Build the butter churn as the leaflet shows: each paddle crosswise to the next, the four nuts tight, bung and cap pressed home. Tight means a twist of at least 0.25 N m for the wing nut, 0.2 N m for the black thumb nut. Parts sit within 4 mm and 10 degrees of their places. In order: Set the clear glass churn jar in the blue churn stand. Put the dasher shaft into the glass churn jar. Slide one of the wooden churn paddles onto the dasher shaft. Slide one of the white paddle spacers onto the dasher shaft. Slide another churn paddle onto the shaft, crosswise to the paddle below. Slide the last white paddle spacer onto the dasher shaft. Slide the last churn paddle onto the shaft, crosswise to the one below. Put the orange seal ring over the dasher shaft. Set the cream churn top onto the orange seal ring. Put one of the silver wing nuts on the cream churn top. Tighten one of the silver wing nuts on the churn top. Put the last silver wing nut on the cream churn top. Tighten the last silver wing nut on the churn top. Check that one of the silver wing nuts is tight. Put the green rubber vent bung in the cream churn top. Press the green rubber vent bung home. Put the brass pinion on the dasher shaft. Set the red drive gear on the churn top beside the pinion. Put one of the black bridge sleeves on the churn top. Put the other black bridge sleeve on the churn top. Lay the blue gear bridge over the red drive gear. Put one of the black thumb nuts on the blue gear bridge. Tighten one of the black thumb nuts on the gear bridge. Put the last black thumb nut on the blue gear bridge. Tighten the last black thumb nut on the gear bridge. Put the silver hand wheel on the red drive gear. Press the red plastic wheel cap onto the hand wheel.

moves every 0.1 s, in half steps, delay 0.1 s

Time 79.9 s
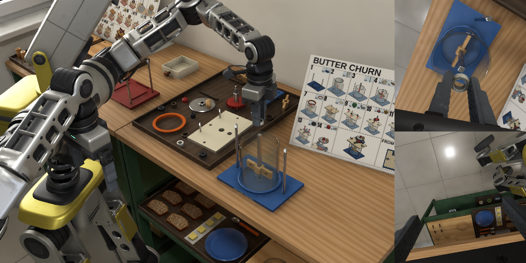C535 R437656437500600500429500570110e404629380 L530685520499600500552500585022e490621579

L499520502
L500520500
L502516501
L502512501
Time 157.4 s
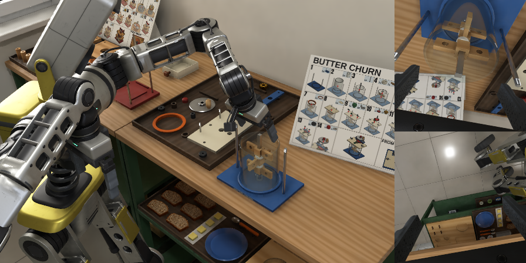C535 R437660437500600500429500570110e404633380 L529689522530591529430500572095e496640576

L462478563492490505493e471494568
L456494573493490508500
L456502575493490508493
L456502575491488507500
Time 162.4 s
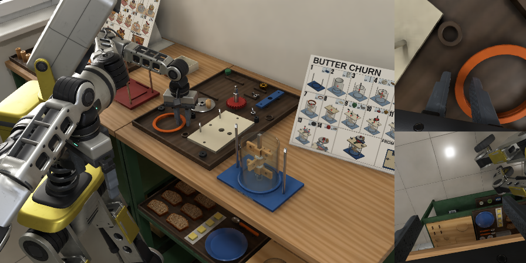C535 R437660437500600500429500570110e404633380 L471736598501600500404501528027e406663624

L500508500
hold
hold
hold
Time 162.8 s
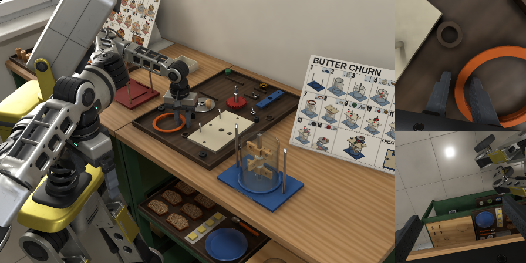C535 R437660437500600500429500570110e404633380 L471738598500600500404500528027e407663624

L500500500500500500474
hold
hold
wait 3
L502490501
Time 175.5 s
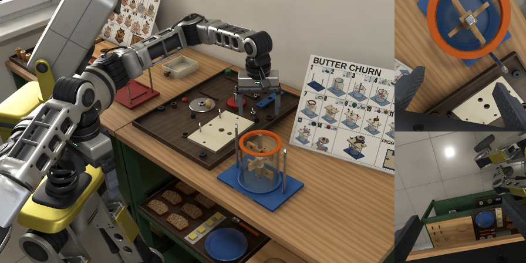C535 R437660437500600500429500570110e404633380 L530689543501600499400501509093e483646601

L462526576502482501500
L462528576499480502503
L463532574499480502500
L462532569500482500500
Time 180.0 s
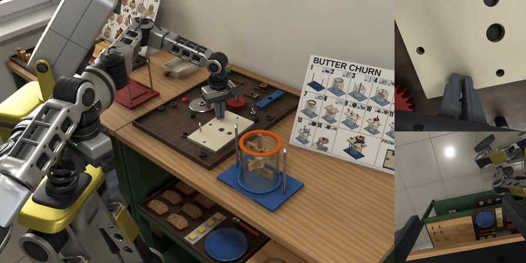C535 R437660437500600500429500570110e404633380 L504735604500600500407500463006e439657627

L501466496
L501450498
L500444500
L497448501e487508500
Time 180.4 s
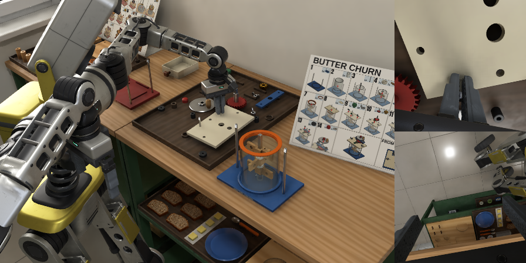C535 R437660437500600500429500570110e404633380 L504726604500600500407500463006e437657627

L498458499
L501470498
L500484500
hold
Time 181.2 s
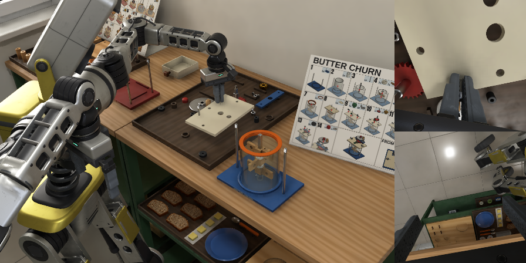C535 R437660437500600500429500570110e404633380 L505716604501600500407500464006e436658627

L509434480498510499500
L510426478498512499500
L508426479500512500500
L509430476499512502500
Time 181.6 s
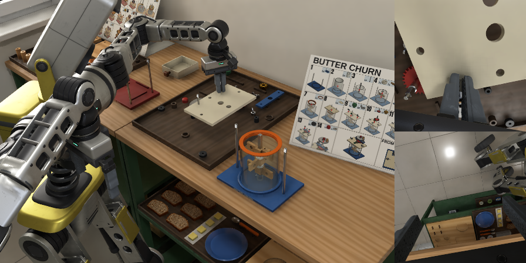C535 R437660437500600500429500570110e404633380 L506701600501600500404501472006e441657626

L513438471497512501500
L517452466498516499500
L518466462498522499500
L520480456498524499500
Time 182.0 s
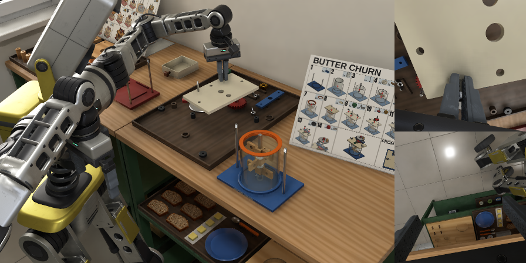C535 R437660437500600500429500570110e404633380 L509689593501600500401501484006e449655624

L523490453498526499500
L526494452500526500500
L526494452498526499500
L524496451498526499500
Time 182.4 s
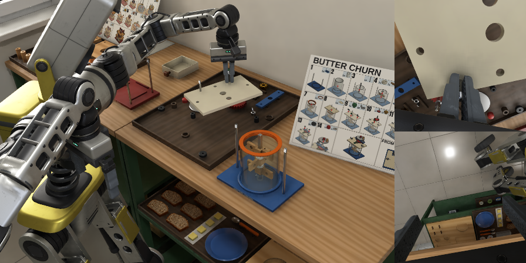C535 R437660437500600500429500570110e404633380 L515687583501600500400501504006e458653621

L524496451497526501500
L524494451497526501500
L524492451498526499500
L524492451500528500500e540484472
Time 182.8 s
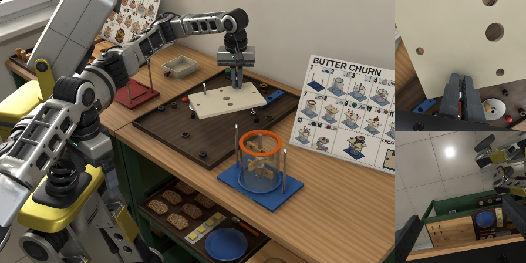C535 R437660437500600500429500570110e404633380 L520686572501600499403501525006e468652615

L525494449500528500500
L525496448497526501500
L525496448497526501500
L527494450498526499500
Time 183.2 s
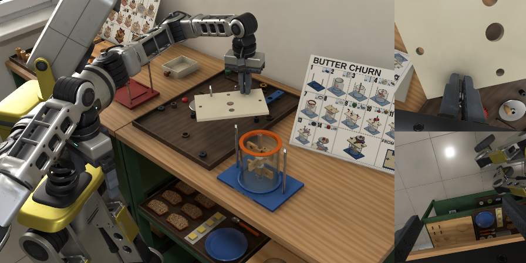C535 R437660437500600500429500570110e404633379 L526686560500600499410501544006e477649608

L528494453500526500500
L525494454499526502500
L524496451497526501500
L525498449498526499500
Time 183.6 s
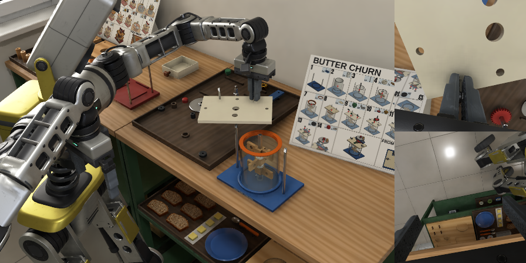C535 R437660437500600500429500570110e404633379 L532685550500600499421501562006e484648600

L527498450500528500500e531486456
L527498450500528500500
L527500450498526499500
L526502452499526502500
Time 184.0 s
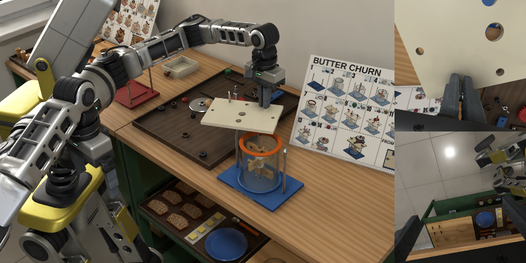C535 R437660437500600500429500570110e404633379 L538685538501600499436501577006e491646590

L526502452499526502500
L527500450500526500500
L526498452500526500500
L523498455500526500500
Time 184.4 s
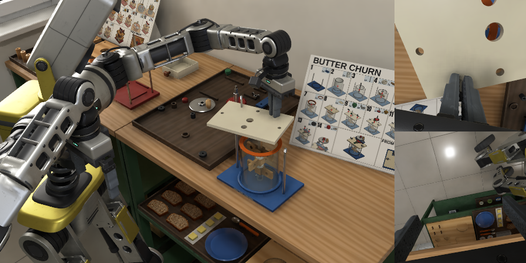C535 R437660437500600500429500570110e404633379 L544686528501600499454501589006e496645578

L521500461500524500500
L518504473499516502500
L512510483499508502500
L507514492
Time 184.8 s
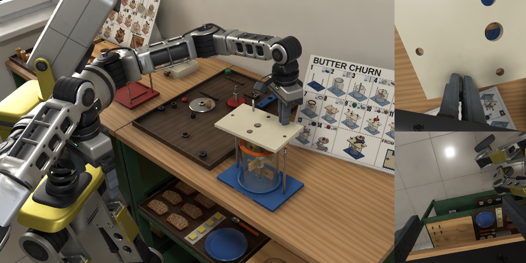C535 R437660437500600500429500570110e404633379 L549687520501600499468501595006e499646571

L501514496
L501512498
L500508500
hold
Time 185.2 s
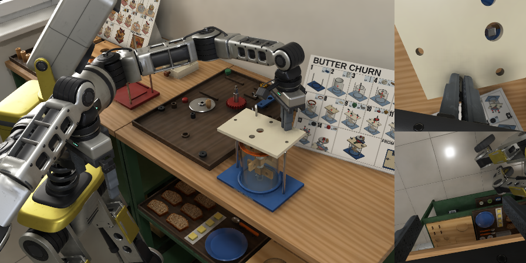C535 R437660437500600500429500570110e404633379 L550690519501600499468501595006e499647570

hold
L497498501501500503500
hold
hold
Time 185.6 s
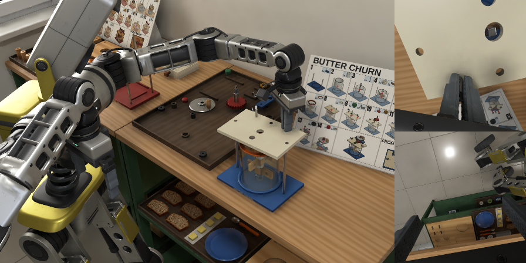C535 R437660437500600500429500570110e404633379 L549691519500600500468501595006e499647570

hold
L498498499501502503500
L496498501502504505500
L494496500
L496498499501502504500
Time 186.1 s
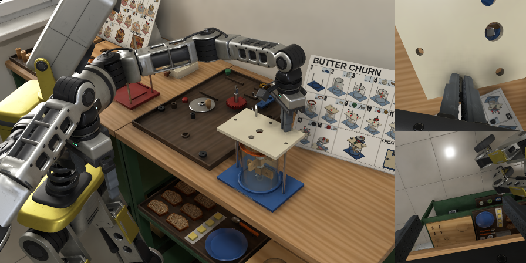C535 R437660437500600500429500570110e404633379 L549691519499600501470499595006e499647569

hold
L498502499
L497504501
L499504502
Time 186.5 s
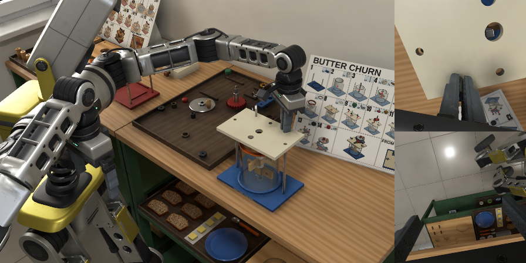C535 R437660437500600500429500570110e404633379 L549692519498600501471499596006e499647569

L500504500
hold
hold
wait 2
L499498502501502503500
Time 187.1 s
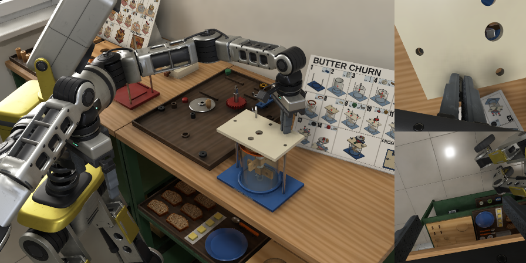C535 R437660437500600500429500570110e404633379 L549692519498600501471499596006e499648569

L501500503
L502500501
L499500497
L497500497
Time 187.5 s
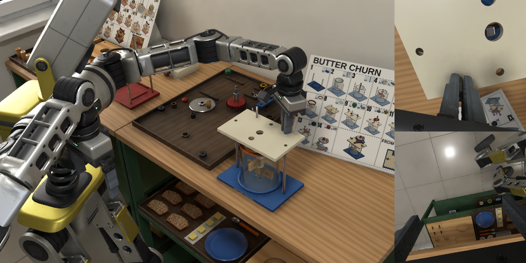C535 R437660437500600500429500570110e404633379 L549693519498600501471498596006e499648568

L498502499
L498502499
L498502499
L498502499
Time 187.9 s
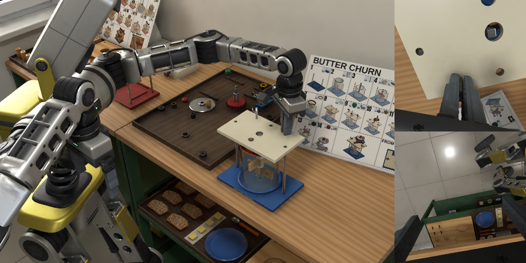C535 R437660437500600500429500570110e404633379 L549694519497600502472498596006e499648568

L498504499
L498502499
L498502499
L498504499
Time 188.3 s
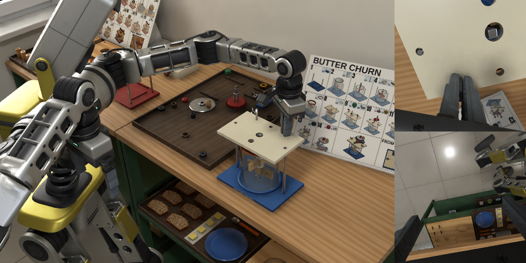C535 R437660437500600500429500570110e404633379 L549695519498600501471498596006e499649569

L498506499498500499500
L497506501
L497508501
L500498500
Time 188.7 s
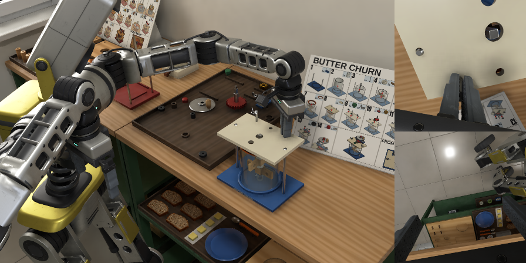C535 R437660437500600500429500570110e404633379 L549696519499600500471500596006e499650570

hold
L498498499
L497498501
hold
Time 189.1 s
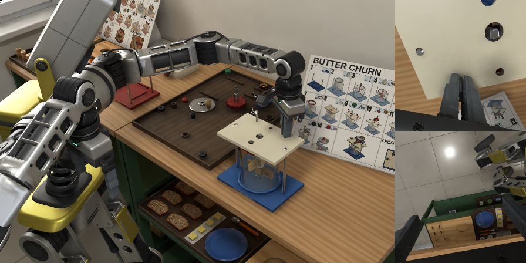C535 R437660437500600500429500570110e404633379 L549696519499600500471499596006e499650570

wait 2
L497500501
L497504501
L497506501
L498508499
L498510499
L500498500499500502500
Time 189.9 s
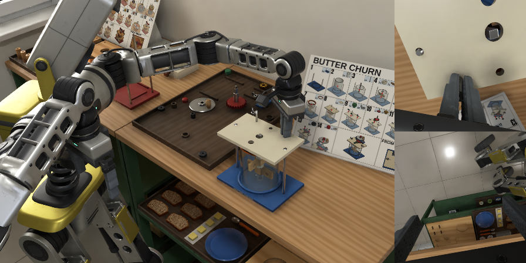C535 R437660437500600500429500570110e404633379 L549696519498600500471500596006e499650570

hold
L498498499502500501500
hold
hold
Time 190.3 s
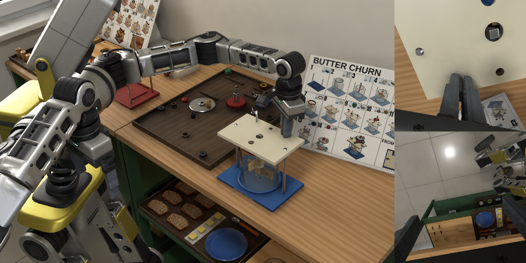C535 R437660437500600500429500570110e404633379 L549696519499600500471500596006e499650570

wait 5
L500498500
L500500500
L499502502
L499504502
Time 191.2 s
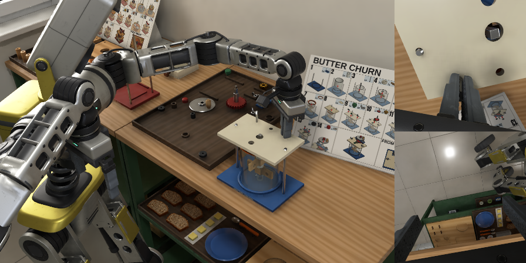C535 R437660437500600500429500570110e404633379 L549696519498600500472500596006e499650570

L499504502
L500504500
L500506500
L498506499
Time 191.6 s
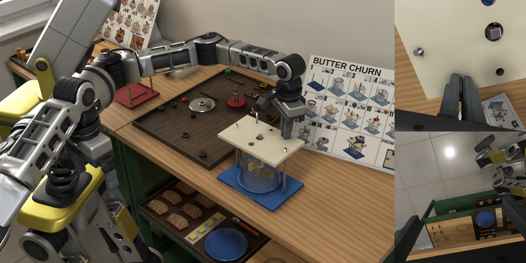C535 R437660437500600500429500570110e404633379 L549698519498600500471500596006e499651570

L498506499
L498506499
L500498500
hold
hold
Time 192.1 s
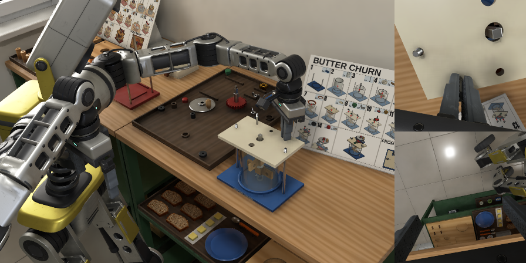C535 R437660437500600500429500570110e404633379 L549698519498600500472500596006e499651570

hold
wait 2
L497500501500500500520
hold
L498500499502498501500
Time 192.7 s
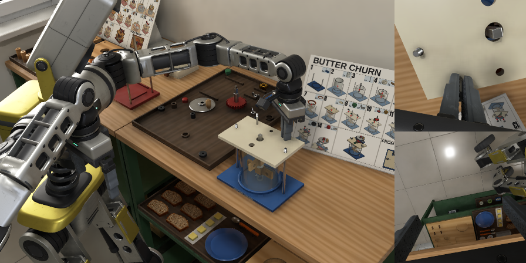C535 R437660437500600500429500570110e404633379 L549698519499600500472500596026e499651570

hold
hold
hold
L497482501
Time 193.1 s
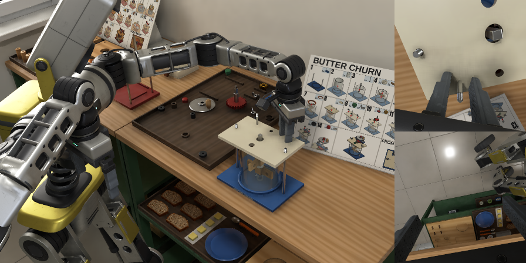C535 R437660437500600500429500570110e404633379 L549698519498600500471499596026e499651570

L497460501
L497442509
L496438524500502500506
L491452543500504500500
